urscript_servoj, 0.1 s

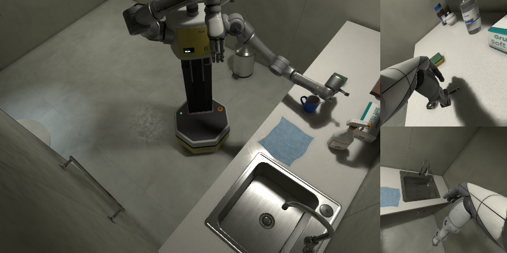R joints 130 36 -66 79 -86 103 -107, 480 90 629, 0 0 -100, 100 0 0, 104, tips 9 -10 133, 25 112 135, 7 113 135, -11 113 131. L joints 20 44 27 60 -10 -104 93, 391 833 62, 0 0 -100, 70 -71 0, 11, tips 16 -31 122, 18 -70 124, 7 -47 80, -11 -44 71. Torso joints 856. Camera 1324 -28 1404, -52 -4 -86, 7 99 -9
servoj([2.2746, 0.6292, -1.1451, 1.3786, -1.5027, 1.7970, -1.8723]) # right
rq_move(0) # right
set_thumb([0.009, -0.010, 0.133]) # right
set_index([0.025, 0.112, 0.135]) # right
set_middle([0.007, 0.113, 0.135]) # right
set_ring([-0.011, 0.113, 0.131]) # right
servoj([0.3523, 0.7718, 0.4647, 1.0393, -0.1793, -1.8222, 1.6203]) # left
rq_move(227) # left
set_thumb([0.016, -0.031, 0.122]) # left
set_index([0.018, -0.070, 0.124]) # left
set_middle([0.007, -0.047, 0.080]) # left
set_ring([-0.011, -0.044, 0.071]) # left
set_torso([0.856])

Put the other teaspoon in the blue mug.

servoj([0.3532, 0.7694, 0.4622, 1.0263, -0.1791, -1.8083, 1.6267]) # left
set_thumb([0.017, -0.031, 0.122]) # left
set_index([0.018, -0.071, 0.123]) # left
